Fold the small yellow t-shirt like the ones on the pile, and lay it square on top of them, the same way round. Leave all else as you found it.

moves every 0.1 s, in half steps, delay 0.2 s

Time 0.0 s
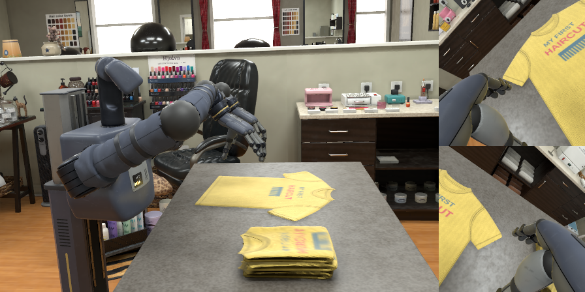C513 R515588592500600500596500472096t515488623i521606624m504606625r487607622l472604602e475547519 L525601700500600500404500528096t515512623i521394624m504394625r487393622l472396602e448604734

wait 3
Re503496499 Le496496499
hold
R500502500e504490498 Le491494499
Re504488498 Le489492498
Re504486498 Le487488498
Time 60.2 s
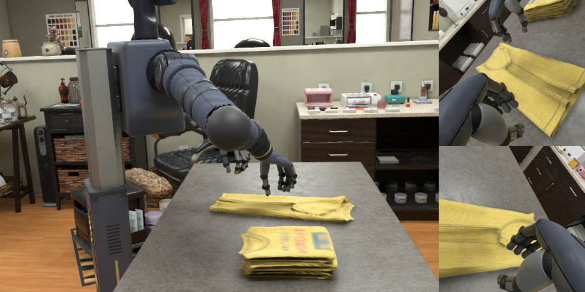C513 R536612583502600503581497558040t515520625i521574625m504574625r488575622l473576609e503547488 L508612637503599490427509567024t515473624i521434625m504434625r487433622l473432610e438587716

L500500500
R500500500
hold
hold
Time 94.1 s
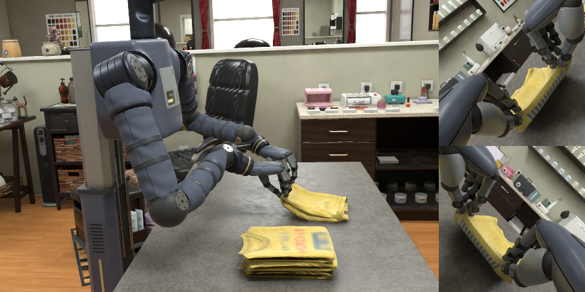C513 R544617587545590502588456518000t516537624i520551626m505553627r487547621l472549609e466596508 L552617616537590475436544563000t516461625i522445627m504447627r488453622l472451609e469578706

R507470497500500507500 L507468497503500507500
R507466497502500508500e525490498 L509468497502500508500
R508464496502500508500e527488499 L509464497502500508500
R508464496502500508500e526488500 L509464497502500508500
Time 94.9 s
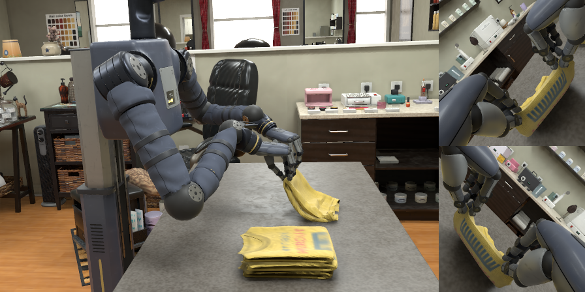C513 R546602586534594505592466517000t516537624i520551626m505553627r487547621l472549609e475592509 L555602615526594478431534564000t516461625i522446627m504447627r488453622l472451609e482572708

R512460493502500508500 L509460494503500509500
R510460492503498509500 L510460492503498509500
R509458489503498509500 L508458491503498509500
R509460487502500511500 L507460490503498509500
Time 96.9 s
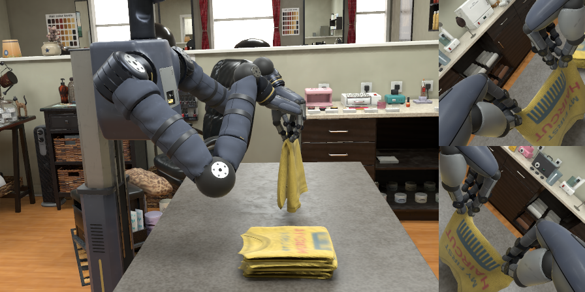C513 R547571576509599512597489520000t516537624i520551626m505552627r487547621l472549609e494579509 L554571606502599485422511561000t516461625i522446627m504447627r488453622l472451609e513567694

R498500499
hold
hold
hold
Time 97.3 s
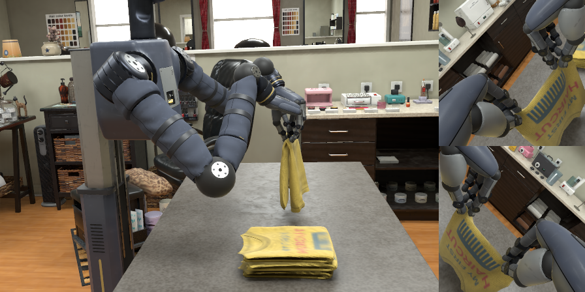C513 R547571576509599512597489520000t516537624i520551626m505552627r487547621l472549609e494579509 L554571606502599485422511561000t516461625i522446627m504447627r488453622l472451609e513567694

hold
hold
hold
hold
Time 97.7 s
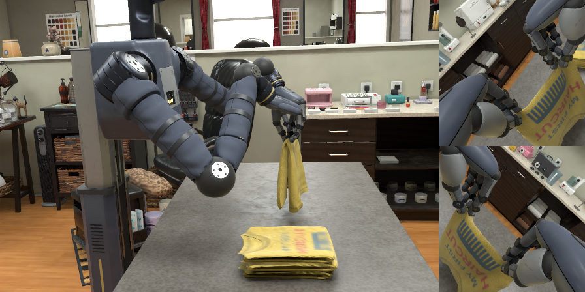C513 R547571576509599512597489520000t516537624i520551626m505552627r487547621l472549609e494579509 L554571606502599485422511561000t516461625i522446627m504447627r488453622l472451609e513567694

hold
hold
hold
hold
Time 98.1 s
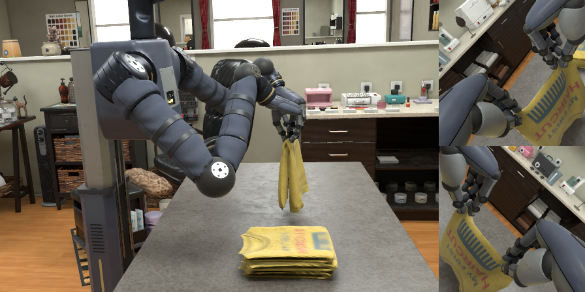C513 R547571576509599512597489520000t516537624i520551626m505552627r487547621l472549609e494579509 L554571606502599485422511561000t516461625i522446627m504447627r488453622l472451609e512567694

hold
hold
hold
hold
hold
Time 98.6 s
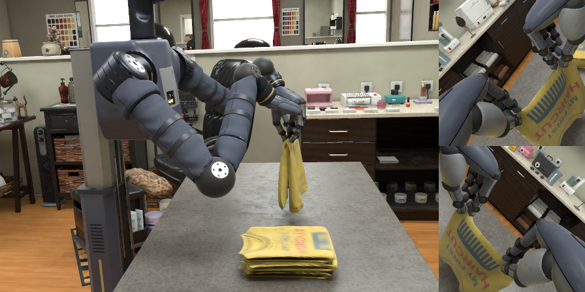C513 R547571576509599512597489520000t516537624i520551626m505552627r487547621l472549609e494579509 L554571606502599485422511561000t516461625i522446627m504447627r488453622l472451609e512567694

R502492497502496501500 L499492497500498500500
R504484491502494504500 L499484494501496503500
R506478487501494506500 L498478492501494506500
R507476486499492504500 L497476491501492506500
R506474487499490504500 L496476488501492506500
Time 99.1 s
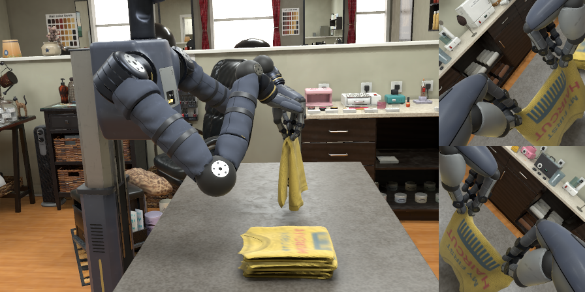C513 R547569575507599513597491522000t516537624i520551626m505552627r487547621l472549609e495578509 L553569605501599485420509560000t516461625i522446627m504447627r488453622l472451609e514567693

R505474489501490506500 L495474489501492506500
R506474487501492506500e515476488 L498474489501490506500
R506476487501492506500e515472481 L498476489501490506500
R506478487501492506500e511472479 L497478491502494504500
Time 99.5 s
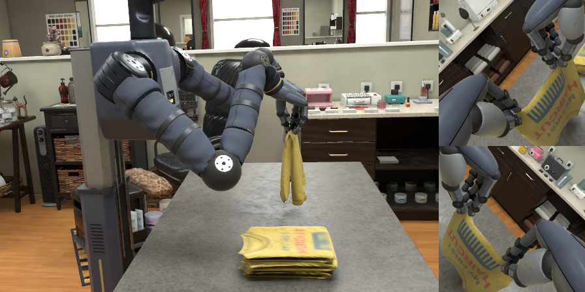C513 R548564573502599514596494529000t516537624i520551626m505552627r487547621l472549609e498575508 L552564603498599486417506555000t516461625i522446627m504447627r488453622l472451609e519565688

R502482489e509476479 L497480493501496503500
R502490494 L498488496501496503500
R498496499500498500500
R500500500 L500500500500500500500
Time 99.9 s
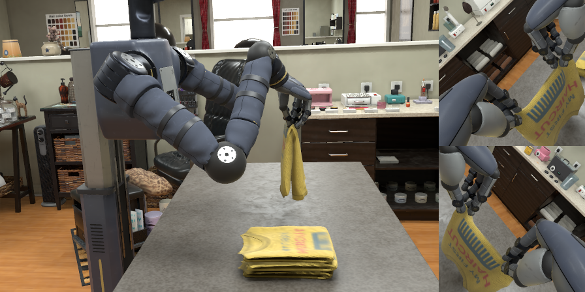C513 R549560570498599514594497533000t516537624i520551626m505552627r487547621l472549609e500569504 L552560601496599486414503551000t516461625i522446627m504447627r488453622l472451609e524563683

R500500500 L500500500
hold
hold
hold
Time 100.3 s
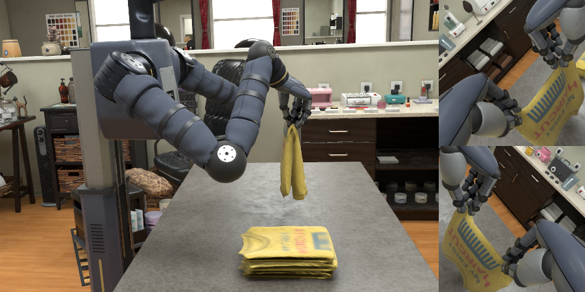C513 R549560570498599514594497533000t516537624i520551626m505552627r487547621l472549609e500569503 L552560601495599486414503550000t516461625i522446627m504447627r488453622l472451609e525563682

hold
B500500493
B500500478
R499500497 B500500460
L499498494 B500500446
R498500492 B500500436
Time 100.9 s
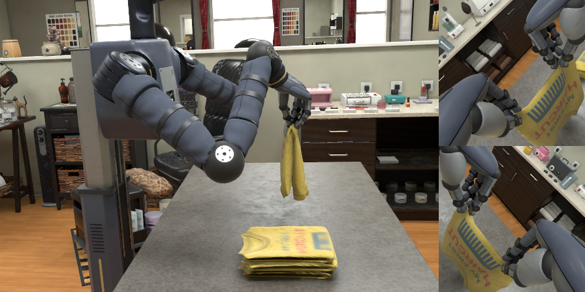C513 R548560568499599514595497531000t516537624i520551626m505552627r487547621l472549609e498569502 L552560598495599486415503552000t516461625i522446627m504447627r488453622l472451609e527563680

B500500433
R498498499 L498500499 B500500436
B500500444
L501500503 B500500457
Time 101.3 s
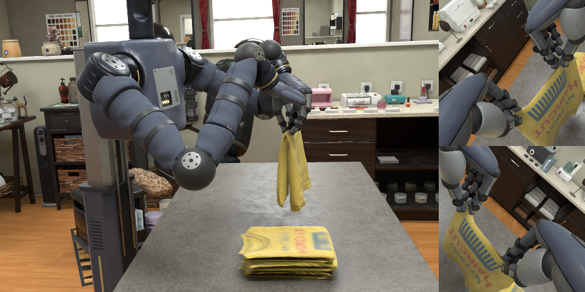C513 R542560547501599514599497514000t515537624i520551626m505552627r487547621l472549609e481569492 L551559577493599488425503567000t516460625i522446627m504447627r488453622l472451609e541563662

R501500503 B500500474
hold
R501500506 L501500506
hold
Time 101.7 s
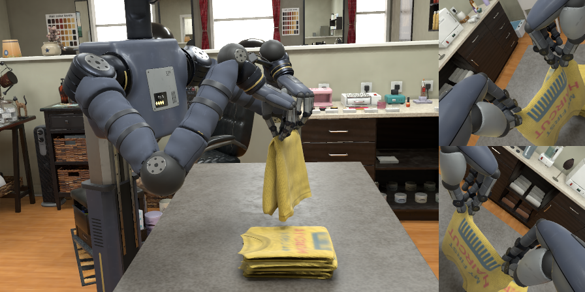C513 R535560533503599514600497501000t515538624i520551626m505550626r487547621l472549609e467569487 L547560561491599489435503576000t516460625i522446627m504447627r488453622l472451609e549563648

hold
hold
hold
hold
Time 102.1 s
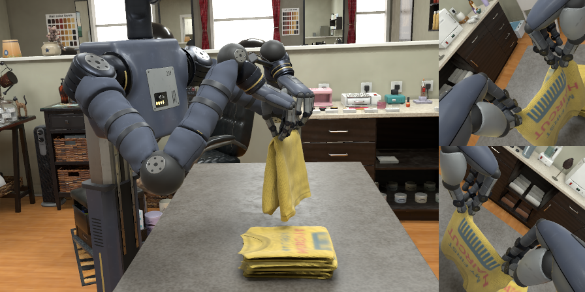C513 R535560534503599514600497501000t515538624i520551626m505550626r487547621l472549609e467569487 L548560562491599489435503576000t516460625i522446627m504447627r488453622l472451609e549563648

hold
hold
hold
hold
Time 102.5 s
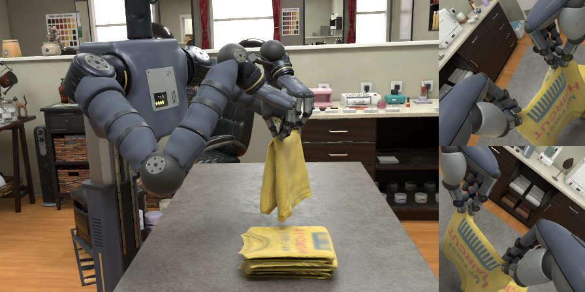C513 R535560534503599514600497501000t515538624i520551626m505550626r487547621l472549609e467569487 L548560562491599489435503576000t516460625i522446627m504447627r488453622l472451609e549563648

hold
hold
hold
hold
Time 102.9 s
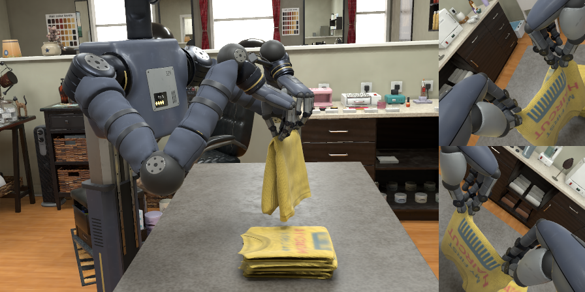C513 R535560534503599514600497501000t515538624i520551626m505550626r487547621l472549609e467569487 L548560562491599489435503576000t516460625i522446627m504447627r488453622l472451609e549563648

hold
hold
hold
hold
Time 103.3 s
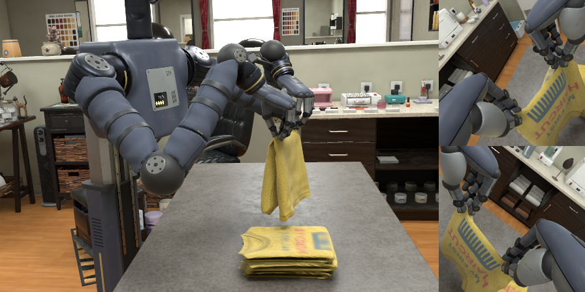C513 R535560534503599514600497501000t515538624i520551626m505550626r487547621l472549609e467569487 L548560562491599489435503576000t516460625i522446627m504447627r488453622l472451609e549563648

hold
R493500493500498500500e492496487 L490498493500498500500
R484500485501496503500e482490476 L480498487502496501500
R480500480501494503500e476484467 L473498480501496503500e510490478
R478498479502494501500e475488472 L471498479501494503500e515478484
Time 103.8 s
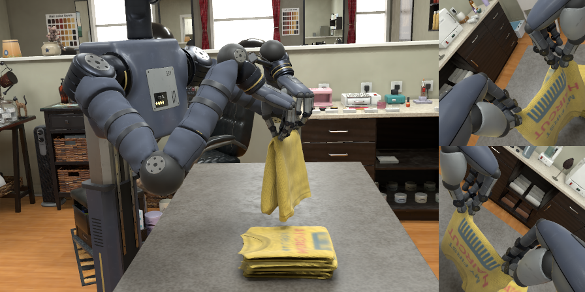C513 R534560534503599514600497501000t516538624i520551626m505550626r487547621l472549609e466568486 L547560561491599489434503575000t516460625i522446627m504447627r488453622l472451609e549563647

R475498479501494503500 L472500481501494503500e517472485
R474498481501494503500 L472500481501494503500t501481493i499512495m501507496e516472479
R473500480501494503500 L467500481501494503500t501483494i499511496m501507497e516472475
R470500476502494504500 L464498479501494503500e516470472
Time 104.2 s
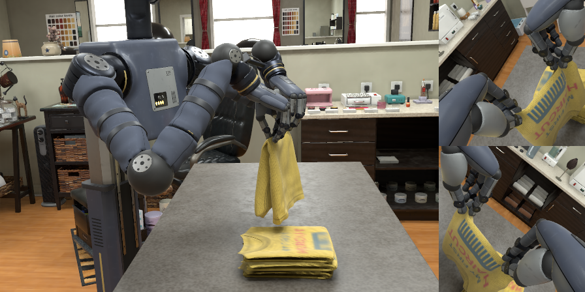C513 R530560529501599515600499505000t516538624i520551626m505550626r487547621l472549609e461566480 L541559557490599489431501573000t516460625i522446627m504447627r488453622l472451609e552559643

R469500475502492504500e464488471 L462498478501492503500e515468469
R470500476501492503500e460478462 L462498478501492503500e514468464
R470500476501492503500e463482469 L462500478501492503500e512468463
R470498476502492504500 L463500480502492504500e512468463
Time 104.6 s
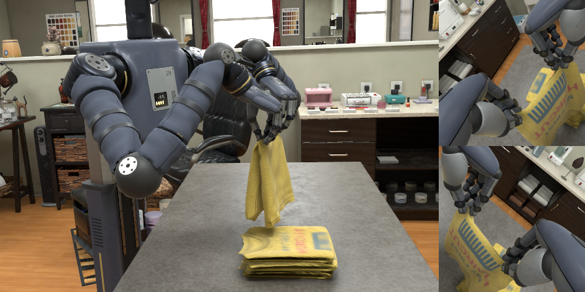C513 R524560524498599516599501510000t516538624i520551626m505550626r487547621l472549609e455566476 L534559553489599489428499569000t516460625i522445627m504447627r488453622l472451609e555553637

R469500477502492504500 L460500481502492504500e510466459
R468500476499492504500 L458502480501494503500e507468457
R466500475499492504500 L458502477501494503500e503466452
R464500474501492503500 L456502476501494503500e503464452
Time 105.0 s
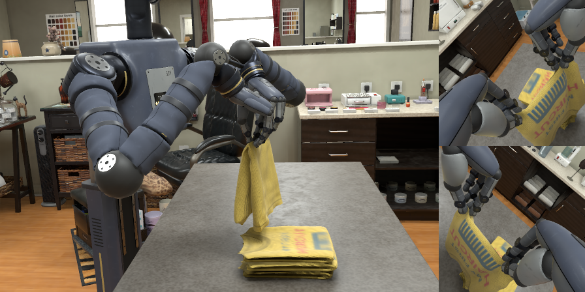C513 R517560519495599516599503516000t516538624i520551626m505550626r487547621l472549609e447564470 L526560548487599489424497565000t516460625i522446627m504447627r488453622l472451609e557546628

R463502473501494503500 L453502474501492503500e500462445
R458504473501494503500 L450502474501492503500e495462439
R459504471501494503500 L450504477501494503500e491462441
R461506472501492503500 L452504478501494503500e490462446
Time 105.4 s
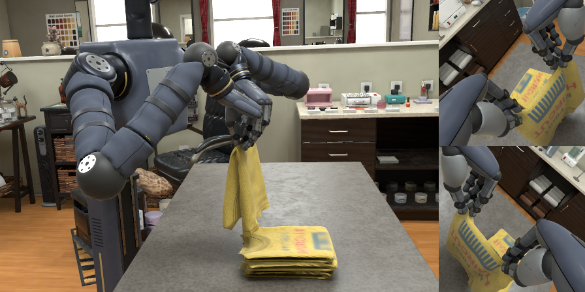C513 R511560515492598516598504521000t516538624i520551626m505550626r487547621l472549609e439563467 L517560544486598489421496561000t516460625i522446627m504447627r488453622l472451609e558538617

R467506478502492504500 L457504481499494504500e491462456
R470508483499494504500 L462504485499494504500e487464458
R474508488499494504500 L467506488501494503500e490468465
R477508492501494503500 L472508491501494503500e488480468
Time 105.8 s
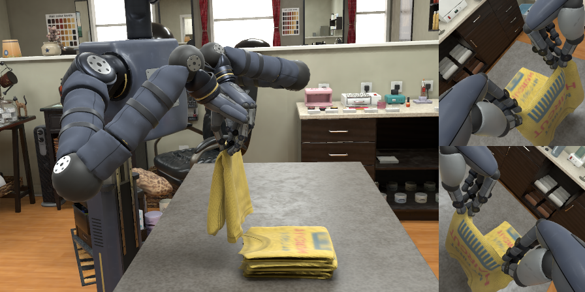C513 R501561508489598516596506526000t516538624i520551626m505550626r487547621l472549609e428563465 L506561538484598488418494557000t516460625i522446627m504447627r488453622l472451609e556530606

R481510497i498480491 L479510496e492482480
R483514501501498503500 L484514502e495488489
R487518501 L489518502502500501500e496488492
R489522502t503531485m500490495 L491524503e496490495
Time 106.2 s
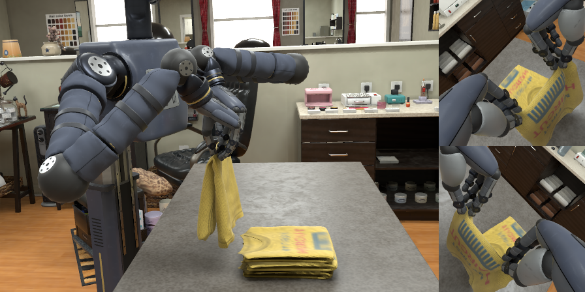C513 R496563506487598516595508529000t516538624i521551626m505550626r487547621l472549609e422563465 L500563536483598488416492553000t516460625i522446627m504447627r488453622l472451609e554525599

R492526502 L492528502e499488494
R492528502 L492528502e501496496
R493528503 L493526503
R496524502 L496522502
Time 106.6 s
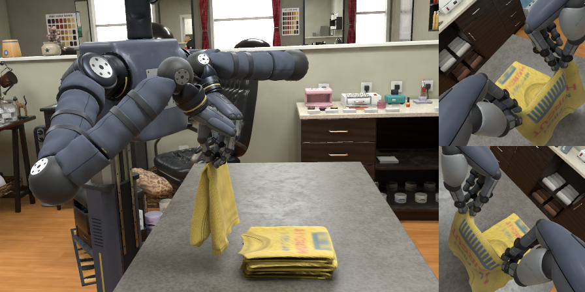C513 R494567507486598516595509530000t516539624i523550626m506550626r487547621l472549609e418564465 L498567537483598488416491553000t516460625i522446627m504447627r488453622l472451609e553522598

R499514502 L499514502
R499504502
hold
hold
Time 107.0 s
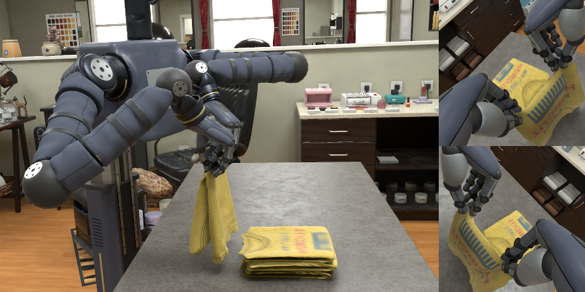C513 R493573507486598516595509530000t516539624i523550626m506550626r487547621l472549609e414566467 L497573537483598488416492553000t516460625i522446627m504447627r488453622l472451609e553524597

hold
hold
hold
hold
hold
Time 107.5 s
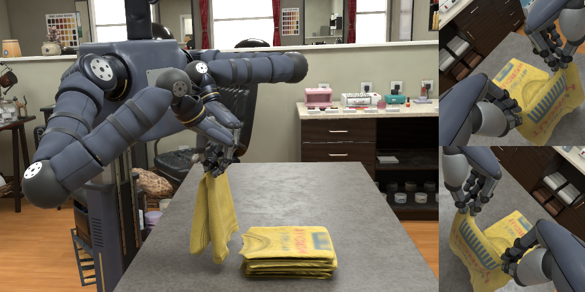C513 R492573507486598516595509530000t516539624i523550626m506550626r487547621l472549609e414566467 L497573537483598488416492553000t516460625i522446627m504447627r488453622l472451609e553524597

hold
R510500499 L510500499
R523502498 L521502497
R531504496 L528504497
R531504496 L531504496499500502500
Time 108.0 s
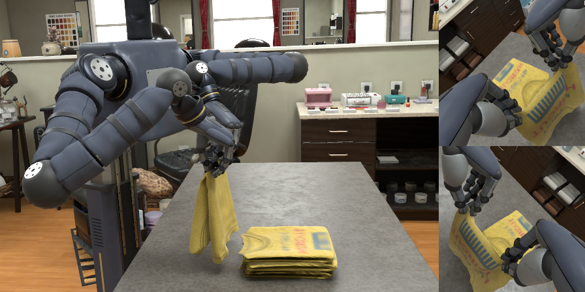C513 R493573507486598516595509530000t516539624i523550626m506550626r487547621l472549609e415566467 L497573537483598488416492553000t516460625i522446627m504447627r488453622l472451609e553524598

R529504495 L533504498
R532504495 L534504496
R535506494500500500500 L537506495
R538506494 L537508495501500503500
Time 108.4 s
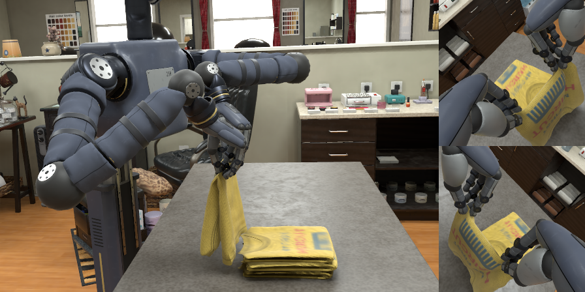C513 R500574506485598516595509530000t516539624i523550626m506550626r487547621l472549609e421567467 L504574536482598488416491553000t516460625i522446627m504447627r488453622l472451609e556525604

R540506493499500502500 L538508496e510500533
R541506496 L540506497e510498533
R541508496501500503500 L540506497499500502500e506502530
R541510496 L540508497501498503500e508506532
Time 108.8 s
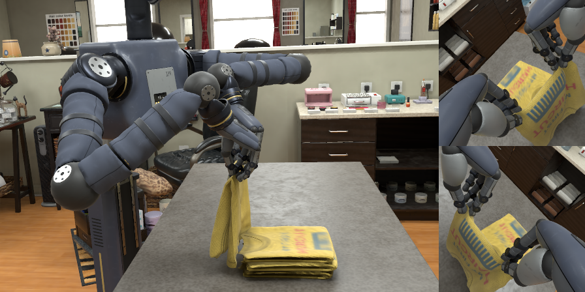C513 R506575505485598516595510530000t516539624i523550626m506550626r487547621l472549609e428568468 L510575535481597488416490553000t516460625i522446627m504447627r488453622l472451609e558526610

R544510495501500503500 L544510495499500504500e507504533
R544512495501500503500 L544512495499500504500
R544512495499500504500 L544512495501500503500
R544512495 L544512495501500503500
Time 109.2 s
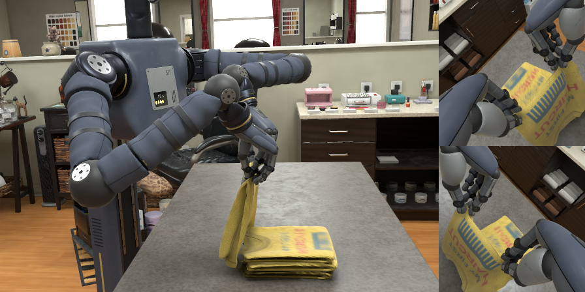C513 R516577504482597516595512530000t516539624i523550626m506550626r487547621l472549609e436568470 L520577534479597488416488553000t516460625i522446627m504447627r488453622l472451609e559526617

R541514496501500503500 L542514494501500503500
R538516496501500503500 L542516494499500504500
R537518495501500503500 L539516495499500504500
R535518497501502503500 L535518497
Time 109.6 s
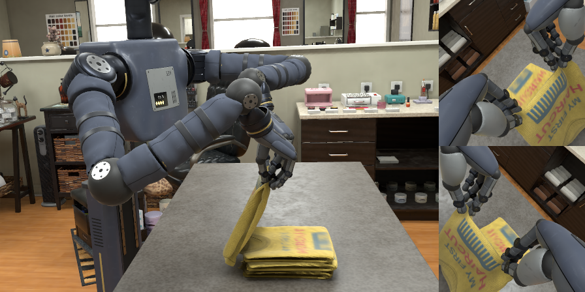C513 R525580503480597516594514530000t516539624i523550626m506550626r487547621l472549609e445568472 L528579533477597489416486553000t516460625i522446627m504447627r488453622l472451609e560528622

R535518497501502503500 L535518497501500503500
R535520497499500504500 L534520496501500503500
R534520496 L531520496499498504500
R532520495499500502500 L528522497499498504500e500504507
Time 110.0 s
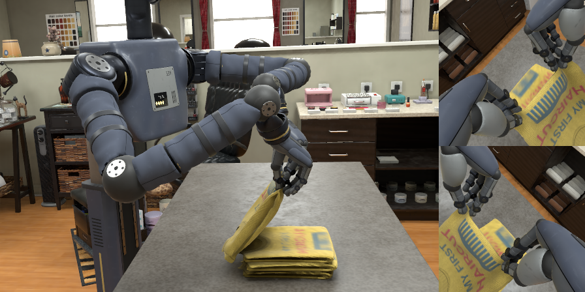C513 R533584502477596518594517530000t516539624i523550626m506550626r487547621l472549609e451567475 L537584532474596489417483553000t516460625i522446627m504447627r488453622l472451609e560531626

R528520497501500503500 L528520497501500503500
R525518498 L525518498501500503500
R523516498499500502500 L521520497501500503500
R518516498499500502500 L518518498
